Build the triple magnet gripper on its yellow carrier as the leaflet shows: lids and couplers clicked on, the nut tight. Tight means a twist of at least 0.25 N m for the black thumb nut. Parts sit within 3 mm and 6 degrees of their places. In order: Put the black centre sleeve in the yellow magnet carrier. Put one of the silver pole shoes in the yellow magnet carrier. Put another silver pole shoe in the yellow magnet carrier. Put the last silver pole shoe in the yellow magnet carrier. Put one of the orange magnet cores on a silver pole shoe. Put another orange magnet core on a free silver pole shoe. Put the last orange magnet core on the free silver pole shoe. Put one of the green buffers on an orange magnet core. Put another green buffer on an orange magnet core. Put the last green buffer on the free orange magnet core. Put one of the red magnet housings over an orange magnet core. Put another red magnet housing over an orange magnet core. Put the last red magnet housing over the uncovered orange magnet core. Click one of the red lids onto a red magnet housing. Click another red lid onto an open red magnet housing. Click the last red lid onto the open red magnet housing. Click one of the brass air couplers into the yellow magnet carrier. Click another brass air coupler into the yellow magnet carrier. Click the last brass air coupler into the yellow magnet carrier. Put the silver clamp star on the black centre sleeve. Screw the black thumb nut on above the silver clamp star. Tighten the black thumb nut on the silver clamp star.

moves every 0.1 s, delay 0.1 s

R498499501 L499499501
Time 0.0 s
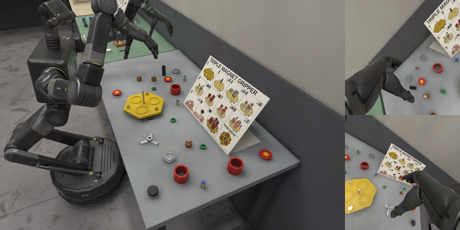C539 R470597467500600499599500517096t515488623i521606624m504606625r487607622l472604602e424608416 L486613563499600500401499483096t515512623i521394624m504394625r487393622l472396602e424620599

R498496501 L498496501
R497489501e498492501 L497489500500500499500e499494495
R496481501500500499500e496484501 L496481500e497488492
R495475501e495478501 L496474500e495481489
R497472500e495475503 L496471501e494476489
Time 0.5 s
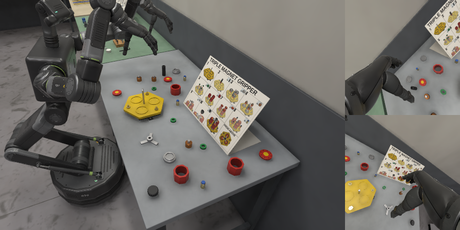C539 R470592467500600500599500517096t515488623i521606624m504606625r487607622l472604602e423605417 L486607563500600500401500483096t515512623i521394624m504394625r487393622l472396602e424617597

R499474501e495476503 L498475501e494477491
R500478501e496479502 L500479501e494479493
R500480501e495480500 L500480502e495480494
R499481501e495481499 L500482501e495482495
R498480501e496480500 L499481501e495481494
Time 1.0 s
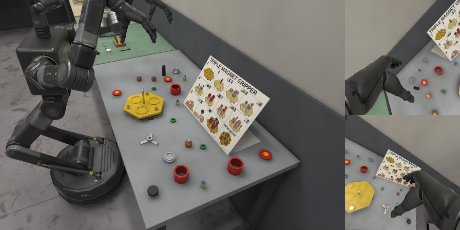C539 R470580467500600500599500517096t515488623i521606624m504606625r487607622l472604602e421592418 L485595563500600500401500483096t515512623i521394624m504394625r487393622l472396602e421605593

R499477502e496477501 L499477501e495478493
R500476502e496476501 L499477501e495477493
R500477501e496476501 L499477501e495477494
R500478501e496477500 L500479501e496478494
R500480501e496479500 L500481501e497481493
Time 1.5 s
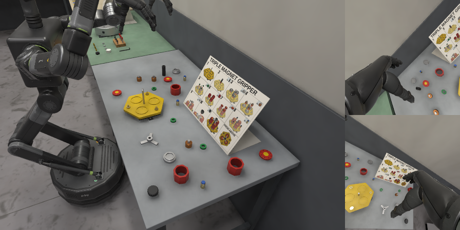C539 R470570467500600500599500517096t515488623i521606624m504606625r487607622l472604602e419580418 L486585563500600500401500483096t515512623i521394624m504394625r487393622l472396602e418594590

R500483501500500500500e497482500 L500483501500500500500e498484493
R500489501e498487498 L499489502e499490494
L499496501
L499499501500500500500
hold
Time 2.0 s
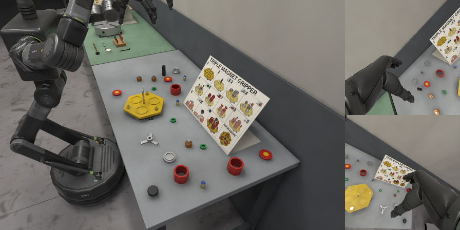C539 R471563467500600500599500517096t515488623i521606624m504606625r487607622l472604602e417572418 L486579563500600500401500483096t515512623i521394624m504394625r487393622l472396602e417587588

R498497501500500500500
hold
hold
hold
Li501500500r500513502l500503502
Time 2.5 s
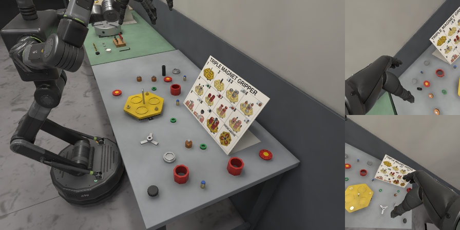C539 R470563467500600500599500517096t515488623i521606624m504606625r487607622l472604602e417573418 L486579563500600500401500483096t515512623i521394624m504394625r487393622l472396602e417587588

Li502500500m501500500r501546492l502524507
Li502500500m502500500r502561468l506556494
Lr502550450l507561465
Lr501520456l504538454
Lr501504475l501510464
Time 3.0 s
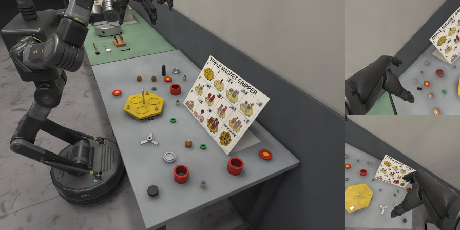C539 R471563467500600500599500517096t515488623i521606624m504606625r487607622l472604602e417573418 L486579563500600500401500483096t515512623i523394624m506394625r490459583l478460584e417587588

Ll500500488
Lr501500498l501500498
Lr500500499l501500498
Ri501500500r500487501l500497502 Lr500500499l500499497
Ri502500500m501500500r500460494l502476507
Ri502500500m502500500r502439468l506444494 Ll500499499
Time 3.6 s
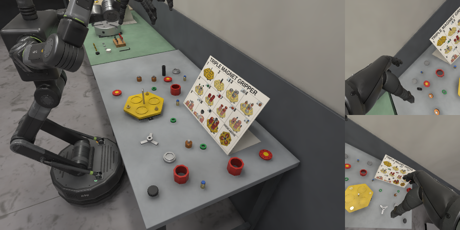C539 R470563467500600500599500517096t515488623i522605624m504606625r487599622l472602603e417573418 L486579563500600500401500483096t515512623i523394624m506394625r490460567l478462560e417587588

Rr503449451l507439465
Rr502476453l504462454
Rr501496474l501491464
Rl500500488
Rr500500498l501500498
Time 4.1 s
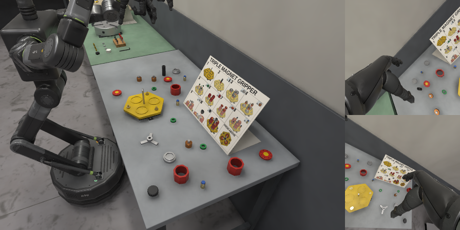C539 R470563467500600500599500517096t515488623i523606624m506606625r490540567l478538562e417573418 L486579563500600500401500483096t515512623i523394624m506394625r490460566l478461560e417587588

R498498502r500500499l501500498
R498498503501500500500l501500498
R498499505503501500500
R498499507506501499500l500501499e497502495
R497499510509501499500l500501499e494501492
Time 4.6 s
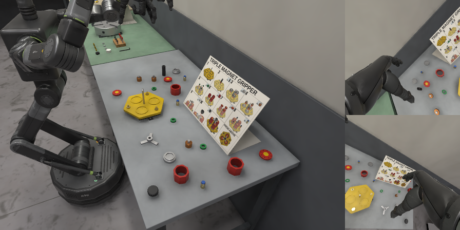C539 R470563468500600502599500516096t515488623i523606624m506606625r490540566l479538561e417573418 L486579563500600500401500483096t515512623i523394624m506394625r490460566l478461560e417587587

R495499512511502500500e493501491
R494499514513503501500e493502491
R492498517516503501500e493504490
R490498519519503502500e493507489
R488497521522504504500e491505488
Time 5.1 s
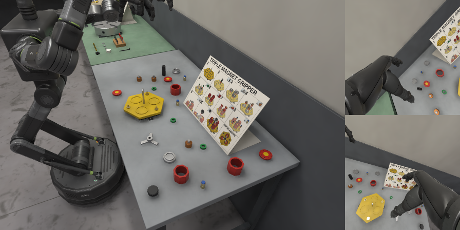C539 R468563476500597526599496512096t515488623i523606624m506606625r490540566l479539560e414573413 L486579563500600500401500483096t515512623i523394624m506394625r490460566l478461560e417587588

R486496522524504507500e488504486
R483495524527504509500e487506485
R480493524529505512500e486508484
R477491524532505516500e485508484
R474488522533505520500e483508483
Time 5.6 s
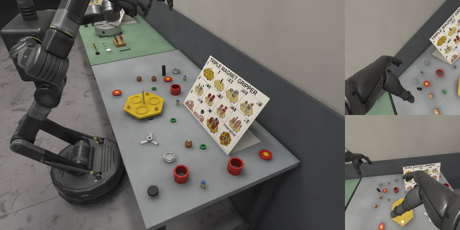C539 R460560489491574567600509504096t515488623i523606624m506606625r490540566l479539560e408576407 L486579563499600500401500483096t515512623i523394624m506394625r490460566l478461560e417587588

R473486520534506523500e482509483
R473484517536506527500e481511483
R473482513538505532500e480511484
R475480508539505537500e479513484
R479478505540504543500e478513484
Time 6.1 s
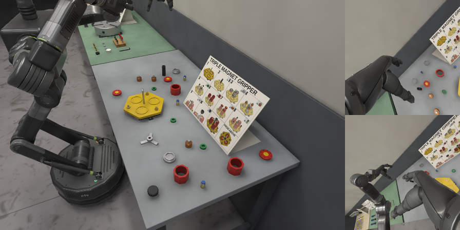C539 R447550498479510597586550513096t515488623i523606624m506606625r490540566l479539560e399581398 L486579563499600500401500483096t515512623i523394624m506394625r490460566l478461560e417587588

R487480507540500546500e487511491
R500483511540496547500e497509497
R516489513537495545500e507509502
R530496512534498545500e513508506
R540504509532501545500e516507509
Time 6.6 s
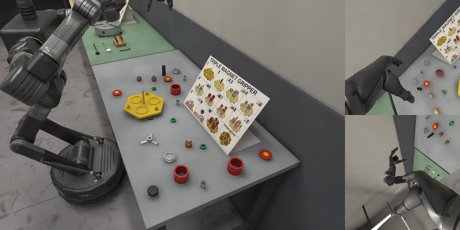C539 R448540502503436577530574560096t515488623i523606624m506606625r490540566l479539560e394586394 L486579563500600500401500483096t515512623i523394624m506394625r490460566l478461560e417587588

R544506505531504544500e516506509
R545503501529507540500e516503510
R543501498526510536500
R542507498522512536500
R538517500518512536500e518501514
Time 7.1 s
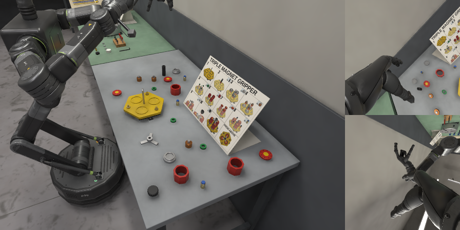C539 R473542501561429534496540592096t515488623i523606624m506606625r490540566l479539560e403588399 L486579563500600500401500483096t515512623i523394624m506394625r490460566l478461560e417587588

R534529502514512538500e518501515
R527541503509511539500e517503515
R521551499509510542500e512503511
R516559486513512547500e505503503
R509563471519515551500e496504495
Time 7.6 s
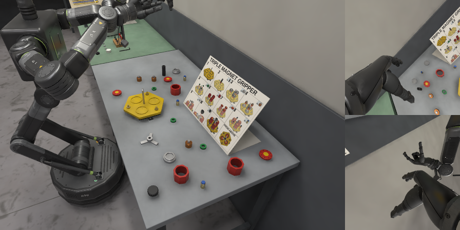C539 R490565499599484506497514599096t515488623i523606624m506606625r490540566l479539560e411590406 L486579563500600500401500483096t515512623i523394624m506394625r490460566l478461560e417587587

R501560463523518550500e490504490
R494554462523520546500e488503488
R488547466522521541500e488502489
R483542471520521538500e489502490
R480537475518520536500e490501490
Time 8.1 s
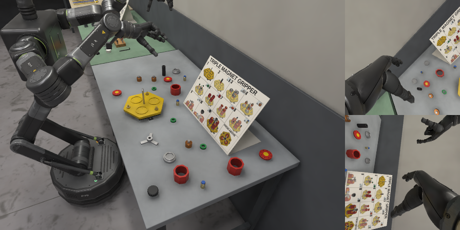C539 R488597480575564486532483593096t515488623i523606624m506606625r490540566l479539560e406592402 L486579563500600500401500483096t515512623i523394624m506394625r490460566l478461560e417587588

R478531479516519532500
R477525482514518528500
R477521485512517526500
R479517487510515523500
R481514490508514520500
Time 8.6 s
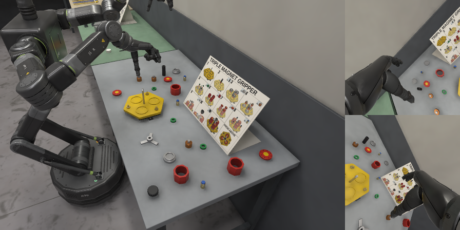C539 R475613470527596491568487572096t515488623i523606624m506606625r490540566l479539560e400593397 L486579563500600500401500483096t515512623i523394624m506394625r490460566l478461560e417587588

R483510492506512516500
R486507494505509513500
R489504496504506510500
R492502498502504507500
R495501500501502503500
